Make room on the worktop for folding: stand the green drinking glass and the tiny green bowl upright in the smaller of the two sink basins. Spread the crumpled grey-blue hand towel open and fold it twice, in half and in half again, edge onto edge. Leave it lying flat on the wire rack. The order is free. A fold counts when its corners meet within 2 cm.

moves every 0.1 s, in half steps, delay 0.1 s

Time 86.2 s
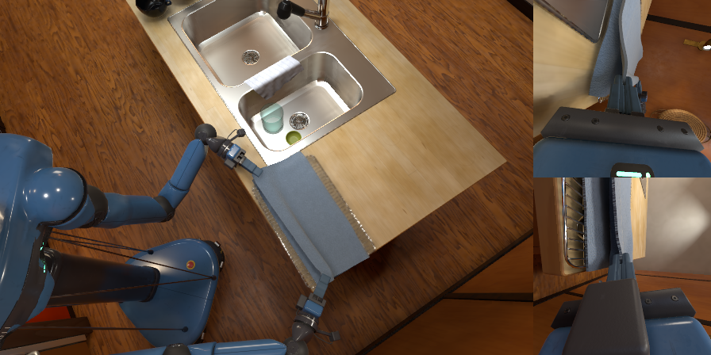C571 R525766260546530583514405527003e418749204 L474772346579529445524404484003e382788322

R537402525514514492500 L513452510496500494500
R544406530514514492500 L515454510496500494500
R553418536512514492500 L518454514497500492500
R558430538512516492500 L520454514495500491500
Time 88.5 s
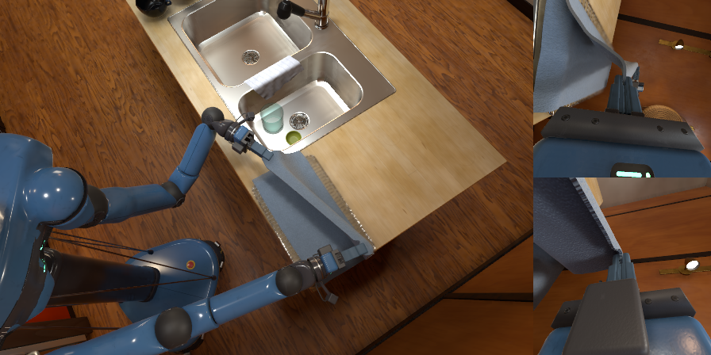C571 R550744277592510537510401504003e421732227 L484753352581518443515402490003e392783332

R492500488497486503500 L496504499501498503500
R490502487499484504500
R482504484498478506500 L492506499501500503500
R468510479495470507500 L488512497503500503500
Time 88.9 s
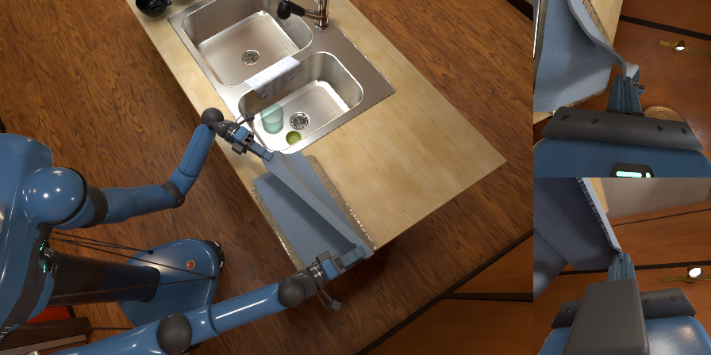C571 R547745274585514550513401507003e420739221 L484754351581520444516402489003e392783332

R456516470495464507500 L485518494503500503500
R447530464495462507500 L482524491503500503500
R446542464493460506500 L478528489505500504500
R447554466493460506500 L477534489504500506500
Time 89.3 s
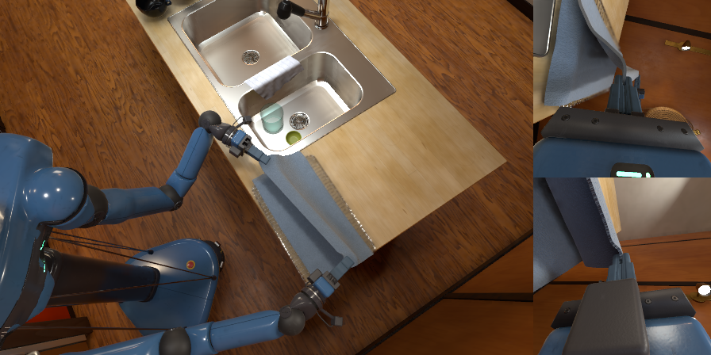C571 R536751267568521570515402515003e418747211 L480759349580523445519403487003e389785329

R449560471491460505500 L477540489
R454566475491460505500 L477544489503502503500
R462564476491470505500 L478544489502502505500
R468564479491484505500 L484544492502500505500
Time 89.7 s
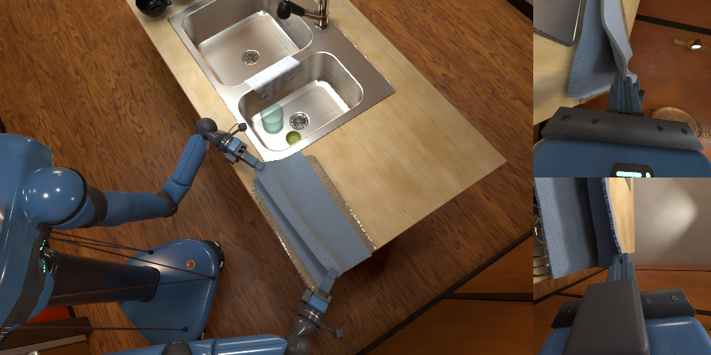C571 R527765261547528584513404524003e420746205 L475768347579527445522404485003e384788324

R474560483491494505500 L486542492505500504500
R481550488492498503500 L488536493505500504500
R488538493492500503500 L491530494502500505500
R493528495491500505500 L496522499502500505500
